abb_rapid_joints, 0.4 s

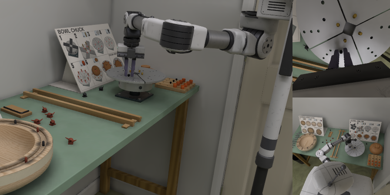R joints -63 94 88 109 -95 -88 -167, 714 62 119, 3 -3 -100, -86 -51 -1, 15. Torso joints 670. Base. Camera 92 1239 468, 39 -86 -32, -90 -44 8
MoveAbsJ [-63.1,94.2,88.3,109.3,-94.6,-88.0,-167.2], vmax, fine, tool0;
g_MoveTo 14.9;
Set_torso [669.8];
Set_base [0.0,0.0,0.0];

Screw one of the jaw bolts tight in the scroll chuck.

MoveAbsJ [-63.0,94.3,88.3,109.2,-94.5,-88.1,-167.2], vmax, fine, tool0;
g_MoveTo 0.0;
